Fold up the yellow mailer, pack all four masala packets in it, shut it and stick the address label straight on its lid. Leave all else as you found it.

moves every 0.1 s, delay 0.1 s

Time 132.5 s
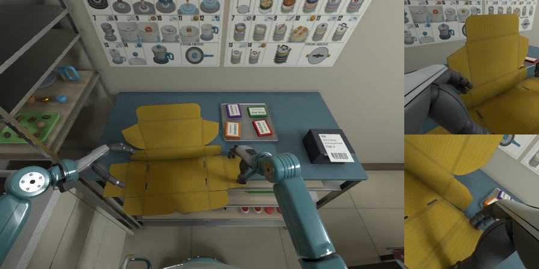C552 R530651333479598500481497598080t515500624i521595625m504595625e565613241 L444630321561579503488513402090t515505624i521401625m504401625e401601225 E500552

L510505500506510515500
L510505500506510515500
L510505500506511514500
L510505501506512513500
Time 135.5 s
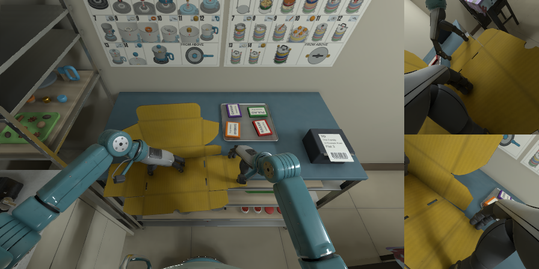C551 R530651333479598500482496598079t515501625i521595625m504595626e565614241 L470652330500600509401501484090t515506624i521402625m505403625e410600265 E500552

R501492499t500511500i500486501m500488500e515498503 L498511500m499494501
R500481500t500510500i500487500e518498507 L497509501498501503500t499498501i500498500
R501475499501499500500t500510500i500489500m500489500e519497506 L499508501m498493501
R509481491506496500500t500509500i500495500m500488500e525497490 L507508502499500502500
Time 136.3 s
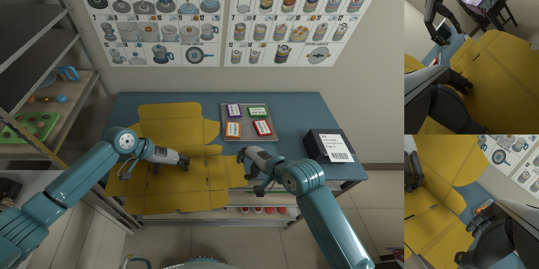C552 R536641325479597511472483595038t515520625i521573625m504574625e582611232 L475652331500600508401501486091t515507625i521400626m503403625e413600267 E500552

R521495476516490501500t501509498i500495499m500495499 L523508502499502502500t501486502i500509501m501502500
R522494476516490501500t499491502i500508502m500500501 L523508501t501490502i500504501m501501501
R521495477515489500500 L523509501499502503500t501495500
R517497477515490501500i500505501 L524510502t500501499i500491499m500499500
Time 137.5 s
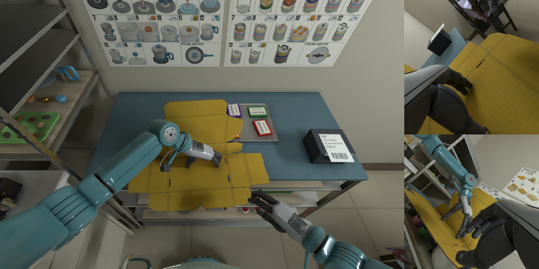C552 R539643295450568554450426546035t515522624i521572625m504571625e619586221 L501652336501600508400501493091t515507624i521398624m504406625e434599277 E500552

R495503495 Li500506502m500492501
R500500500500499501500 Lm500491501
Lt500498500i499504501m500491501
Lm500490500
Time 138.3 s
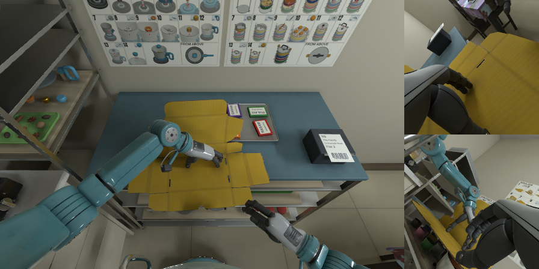C552 R536645291444561556452421538035t515522624i521572625m504571625e617588223 L502652336500600509400501493092t515506624i521400625m504400625e434599277 E500552

Lm500495501
Lm500496501
hold
Lt500498500m500497500
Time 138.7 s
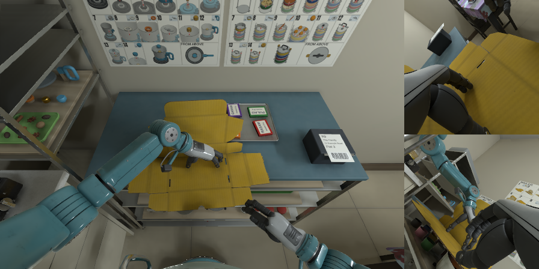C552 R536645291444561556452421538035t515522624i521572625m504571625e617588223 L502652336501600509400501493092t515506625i521401626m504398625e434599277 E500552

R496503501 L500504499i501501499
R489506502 L500496499m500498500
R483508502 L493491497499499502500
R481509502 L482491496499496501500t500501500i500499500m500502500
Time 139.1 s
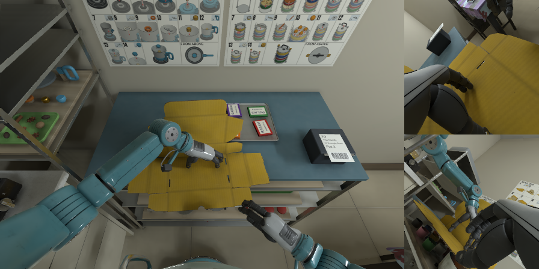C552 R533646291444561556452421538035t515522624i521572625m504571625e615590223 L501650335499600508400500493091t515504625i522402625m504396625e433599277 E500552

R480509502 L472496493499494500500m500504500
R480509502 L468501492500493500500m500504500
R481508503 L475506494500494500500
R482509503 L488510497
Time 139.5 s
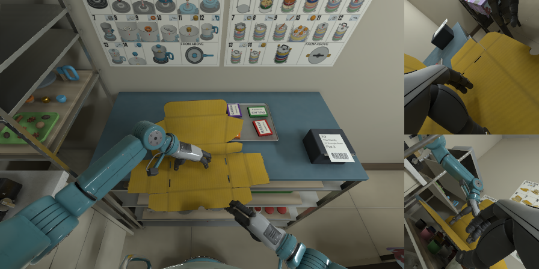C552 R524650292444561556452421538035t515522624i521572625m504571625e609596224 L490649332498600508401500484091t515505624i521401625m504400625e424601272 E500552

R486507502 L497512499
R493504501 L500512500
R498501500 L500511500500501500500
L500511501499503501500i500499500
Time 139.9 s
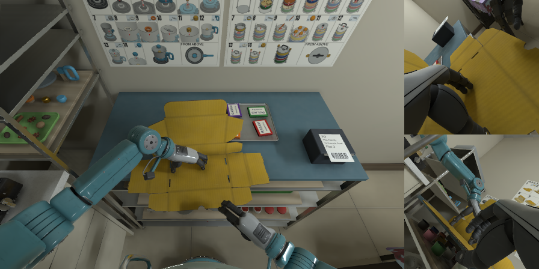C552 R519653293444561556452421538035t515522624i521572625m504571625e604600225 L489652332500600508401501483090t515506624i521402625m504402625e422602270 E500552

L499511503499504502500
L499512503499504502500
L499512503499504502500m499497500
L499512504499505502500t495497501i499498500m499496501
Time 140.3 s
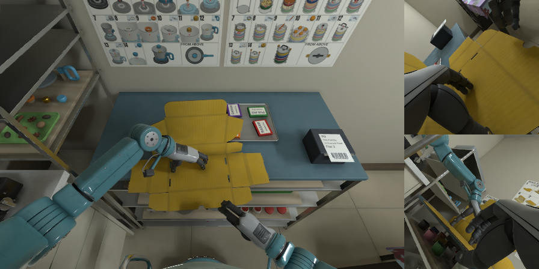C552 R519653293444561556452421538035t515522624i521572625m504571625e604600225 L489652333501600508401502488091t519508624i521402626m505403625e423601272 E500552

L499512504500505502500
L499512504500504502500t493496500i499497499m499495501
L498511503500503502500t492495500
Lt492495500m498494501
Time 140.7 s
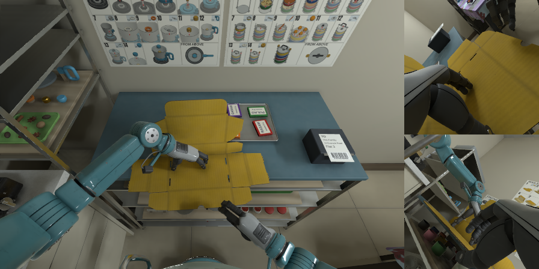C552 R519653293444561556452421538035t515522624i521572625m504571625e604600225 L489652335501600508400502493092t519508624i521400625m505403625e424600275 E500552

L499511502t491494500i500501500m498493501
L499511502499501502500
Lt493494500m498493501
Lm498493501
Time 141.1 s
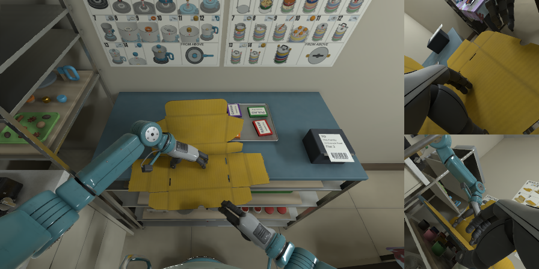C552 R520652293444561556452421538035t515522624i521572625m504571625e605600225 L489652335501600508400502495091t514507624i521400625m505402625e425599275 E500552

R499502505500498500500 Lt496494501m498493501
R496504512500495500500 Lm497493501
R493504517500494500500 Lt498495501
R491502517 Lm498493501
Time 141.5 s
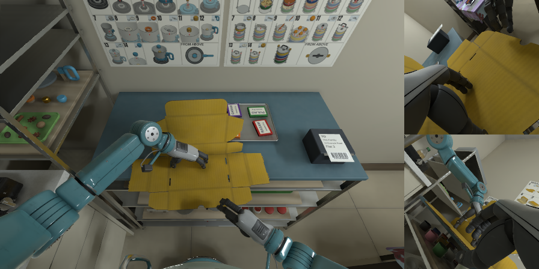C552 R518653296441561553450421535035t515522624i521572625m504571625e604600228 L489652335501600508400502495091t512506624i521400625m504401625e425599275 E500552

R490501516 Lt499495501m498493501
R490500515
R492497512 Lt500494501
R497492506
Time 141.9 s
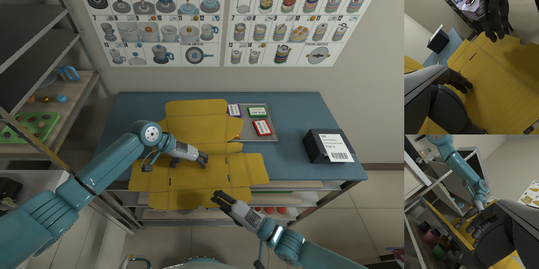C552 R514653302440561552449421534035t515522624i521572625m504571625e602602235 L489652335501600508400502495091t513506624i521400625m504400625e425599275 E500552

R500488502 Lt500495502m498495501
R501487501 Lt500495502
R500487502
R500486503500500501500t500503500 Lt501495501m499496501
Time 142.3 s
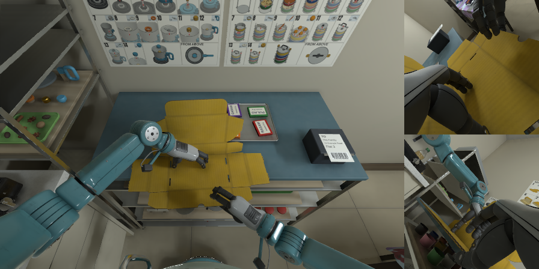C552 R514649303440561552449421534037t515519625i521572625m504571625e603602234 L489652335501600508400502495091t514505625i521400625m504399625e425599275 E500552

R500485504
R500486506t501506499 L499512499t501496500m499497500
R500485510500500501500t501507499 Lm499498500
R500484514501500501500t501509499
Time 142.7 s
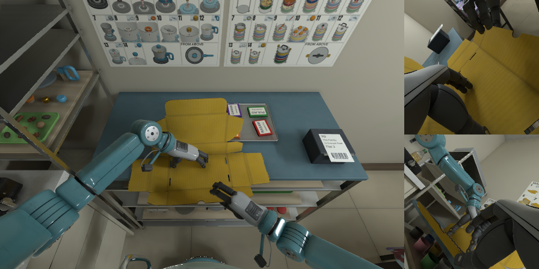C552 R513643304440560552450420534040t515517625i521572625m504571625e605600234 L489652335501600508400502495092t514506625i521400625m504398625e424599275 E500552

R500485518t500510498 Lm500499501
R499488521501500501500t499511498 Li501501500
R499492523t499512498 Lm501500501
R499496524501500501500t498511498 Lt501495500m501501501
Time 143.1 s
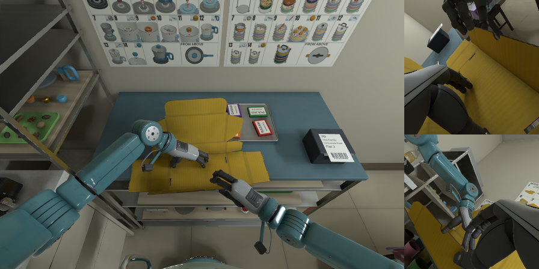C552 R513638311439559553451419533038t517519624i521572625m504571625e605600238 L489652336501600509400501495092t515506624i521401625m503398625e425599275 E500552

R499500524
R498505525501500501500t497510499 Lt501495501m502502501
R498508522
R499510518 Li500500501m502503502
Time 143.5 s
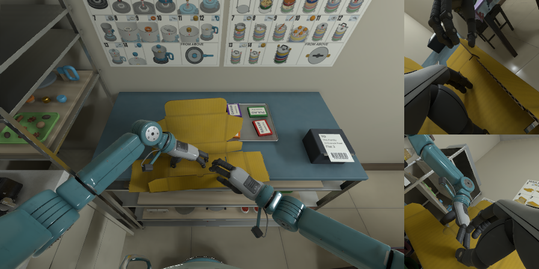C552 R513638320438557553452418533031t517526624i521572625m504571625e603600245 L489652336501600509400501494092t515506624i521401625m503398625e425599275 E500552

R500509512t496502500
R500506507t496500500 Lt501495501m502504501
Rt495498500
Rt495497500 Lm503505501
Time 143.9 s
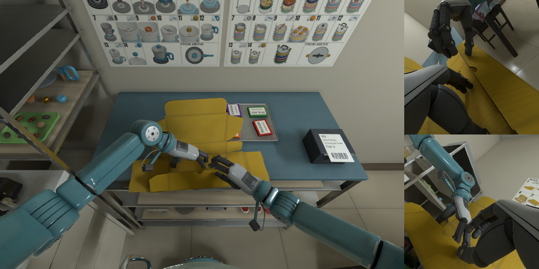C552 R512640324438557553453418533028t517528624i521572625m504571625e601601249 L489652336501600509400501494092t515506624i521401626m503398625e425599275 E500552

Rt495496500 Lt501495502
Rt495495500 Lm503506501
Rt495494500 Li500500499
Rt494493500 Lt501495501m503506501
Rt494493501 Lm502506501
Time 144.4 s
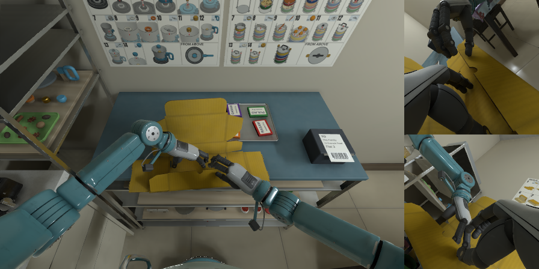C552 R512640324437557553453418532030t516527623i521572625m504571625e601601249 L489652336501600509400501494091t515506625i521401626m504399625e425599275 E500552

Rt494493501 Lm502506501
Rt495492501 Lm502507501
Rt495492501
Rt495492501
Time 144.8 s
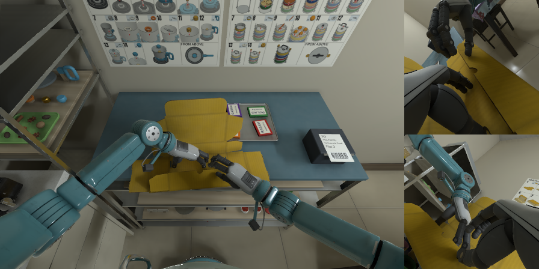C552 R512639324437557553453418532032t515525624i521572625m504571625e601601249 L489652336501600509400501494091t515506625i521401625m504399625e425599275 E500552

Rt495491501 Lt501494500m502507501
hold
Rt495491501 Lm502508501
Rt495490501 Li499500501
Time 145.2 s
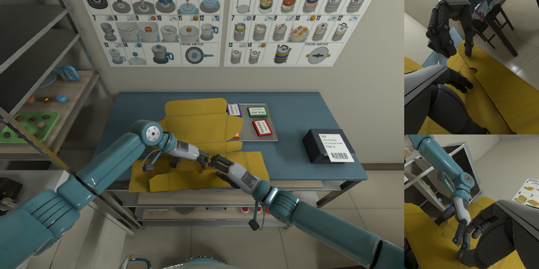C552 R512639324437557553453418532033t515524624i521572625m504571625e601601249 L489652336501600509400501494092t515507624i521401625m504399625e425599275 E500552

hold
Lt501493502m502509502
Rt496490500
Rt496489500
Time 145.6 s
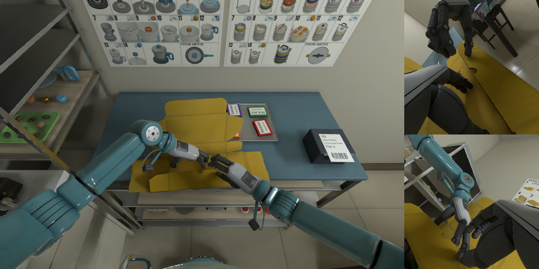C552 R512639324437557553453418532033t515523624i521572625m504571625e601601249 L489652336501600509400502494092t515506624i521401626m504400625e425599275 E500552

Lt501493502
Li500499499m501509501
hold
R502504497
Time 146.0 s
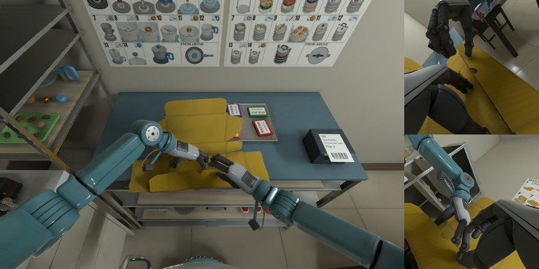C552 R512639324437557554453418532035t514522624i521572625m504571625e601601249 L489652336501600509400502494091t515506624i521401626m504400625e425599275 E500552

R502499491 Lt501492501
R502495485
R502496481499500499500t499495501
R502499480499500499500t500498501
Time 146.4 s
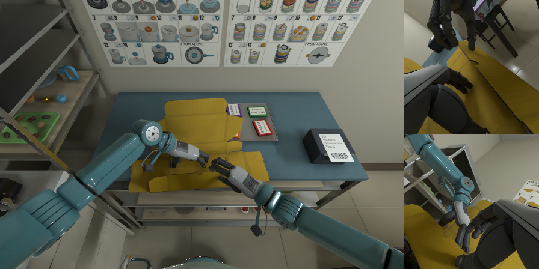C552 R513637319438557553452418533042t512515625i521572625m504571625e603600246 L489652336501600509400502495092t515507624i521400625m504400625e425599275 E500552

R501502480499500498500t501501500 Lt501491502i500501500
R501504481t501504500
R500507481t502507499
R500507486t502507499
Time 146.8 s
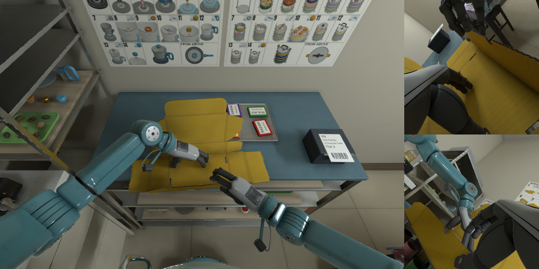C552 R513638311439559553451420534041t513515625i521572625m504571625e605600238 L489652336501600509400502495091t515507624i521401625m504400625e425599275 E500552

R500504494 Lt501490501
R500502499
Rt501501500
Lt501490502
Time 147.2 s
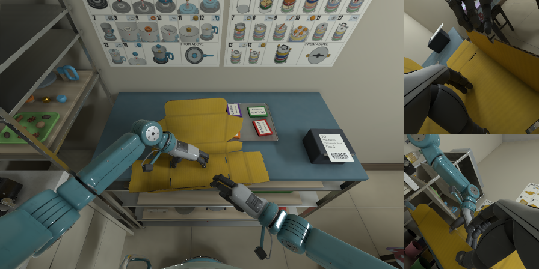C552 R513639307439559553451419533035t514521624i521572625m504571625e605600235 L489652336501600509400502495091t515506624i521401625m504400625e425599275 E500552

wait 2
Re498502496 Lm501509501
Re493504490
Re490506486 Lt501490502
Re490506485
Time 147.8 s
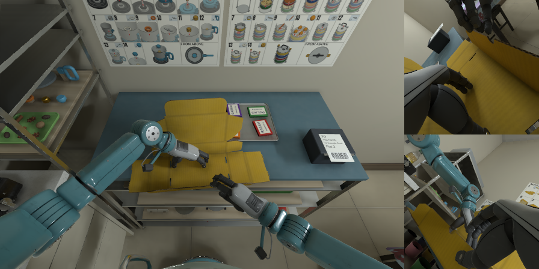C552 R513639308439559553451419533035t515521624i521572625m504571625e604601234 L489652336501600509400501495091t515506624i521401625m504400625e425599275 E500552

Re489506486
Re489506486
Re488506486
Re487506486
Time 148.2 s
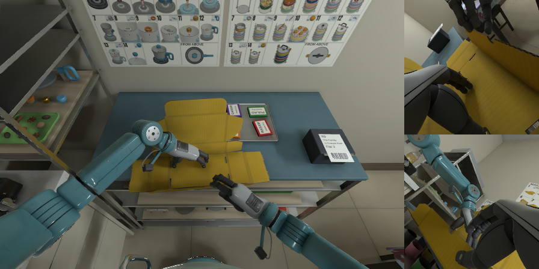C552 R513639308439559553451420533035t515521624i521572625m504571625e599603228 L489652336501600509400501495091t515506624i521401625m504400625e425599275 E500552

Re485505486
Re484505486 Lm501510501
Re482506486
Re479506486
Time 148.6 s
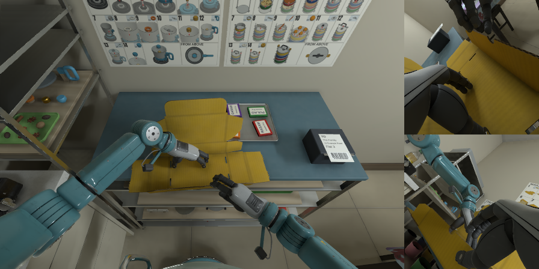C552 R513639308439559553451419533035t515521624i521572625m504571625e593606222 L489652336501600509400501495091t515506624i521401625m504400625e425599275 E500552

R499500501497503498500e484503486
R499500502493509496500
R499499503490514496500
R499500503489515495500
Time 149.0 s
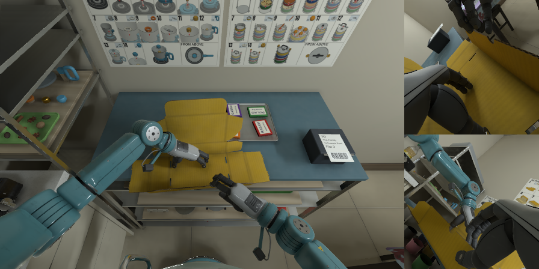C552 R513639308444563553451423540035t515521624i521572625m504571625e588607216 L489652336501600509400501495091t515506624i521401625m504400625e425599275 E500552

R499499503489515495500
R500499503489515495500
R500500503489515495500
R499500503489515495500 Lt502491501
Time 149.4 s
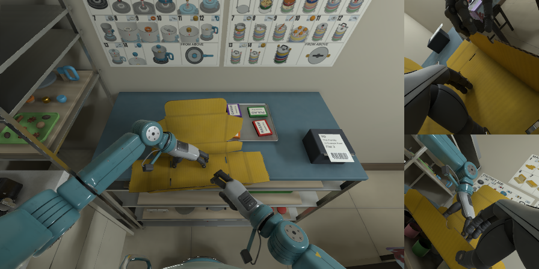C552 R513639309460575553458434562035t515521624i521572625m504571625e595605221 L489652336501600509400501495091t515506624i521401625m504401625e425599275 E500552

R499501504489515495500
R498503505489514495500
R498505505489514495500 Lm501510502
R497506506488515495500
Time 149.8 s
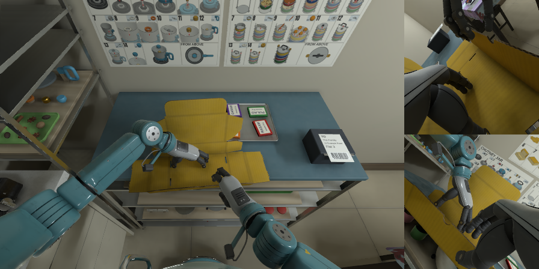C552 R514640310477585547469448580035t515521624i521572625m504571625e592607226 L489652336501600509400501495091t515506624i521401625m504401625e425599275 E500552

R497506507488515495500
R497507507489515495500
R498508506491512496500 Lt501491502
R499509506494508497500
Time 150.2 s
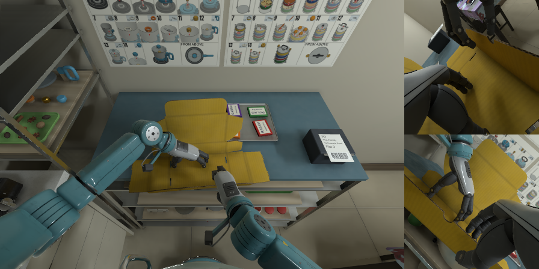C552 R513643312492593535485464592035t515521624i521572625m504571625e579611228 L489652336501600509400502495091t515506624i521401625m504401626e425599275 E500552

R500508505496505498500
hold
Lm501509501
hold
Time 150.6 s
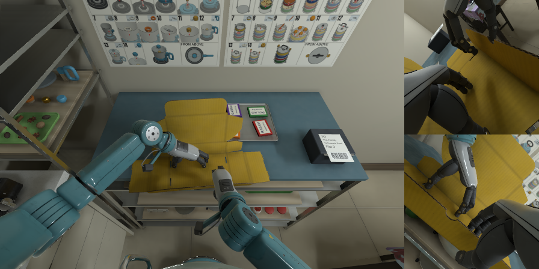C552 R513646313498596529492471595035t515521624i521572625m504571625e573613229 L489652336501600509400502495090t515506624i521401625m504401626e425599275 E500552

hold
Rt500504500i500495500m500495500
Lt502491502
Rt500504500i500495500m500495500
Rt500504500i500495500m500495500
Rt500504500i500495500m500495500 Lm501509500
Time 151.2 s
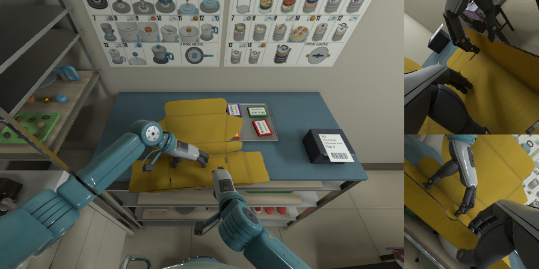C552 R513646313498596529492471595027t515525624i521567625m504567625e573613229 L489652336501600509400502495090t515506625i521401625m504401626e425599275 E500552

Rt500504500i500495500m500495500
Rt500504500i500494500m500495500
Rt500504500i500494500m500495500
Rt500504500i500494500m500495500
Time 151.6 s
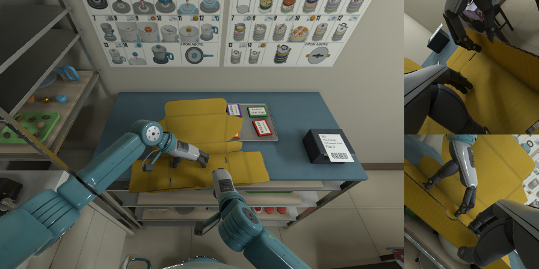C552 R513646313498596529492471595017t515529624i521561626m504561625e573613229 L489652336501600509400501495090t515506625i521401625m504401625e425599275 E500552

Rt500504500i500494500m500495500 Lt501492501
Rt500504500i500494500m500495500 Li501499500m500508501
Rt500504500i500495500m500494500 Li501499501
Rt500504500 Lm500507502
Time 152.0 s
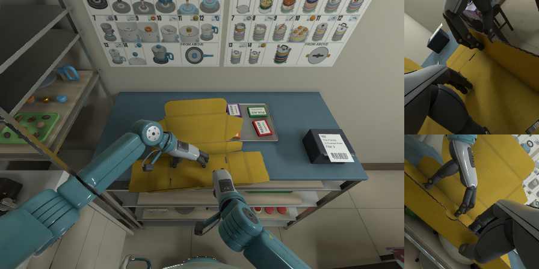C552 R513646313498596529492471595006t515534624i521554626m504555626e573613229 L489652336501600509400501495090t515506624i521401625m504401625e425599275 E500552

Rt500504500
Rt500506498i499493497m500497498 Li500501500m501507502
Rt502521492i498484493m501493496
Rt504533483i497476488m501488493 Lt502493501
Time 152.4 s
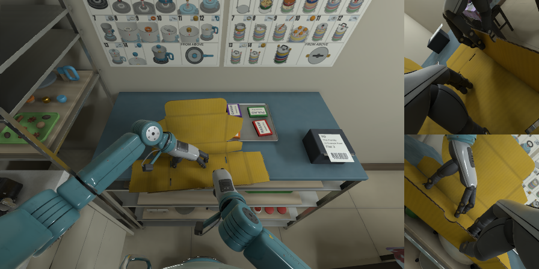C552 R513646313498596529492471595000t515536625i521551626m504552626e573613229 L489652336501600509400501495090t515505624i521400626m504401625e425599275 E500552

Rt505537480i499474486m501487493
Ri500474486m500487493 Li500501499
hold
Lm501506501
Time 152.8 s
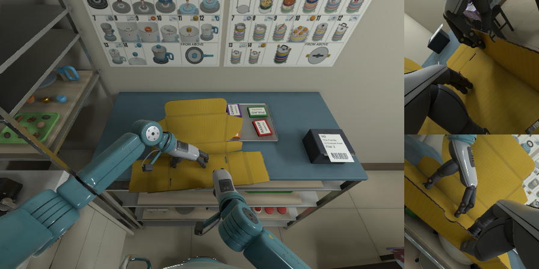C552 R513646313498596529492471595000t515538624i521550625m504550625e573613229 L489652336501600509400502495090t515506624i521401626m504401625e425599275 E500552

Li500499500
hold
hold
R499500502496500500500 L497507497
R499500504493500499500e498501513 L497501497
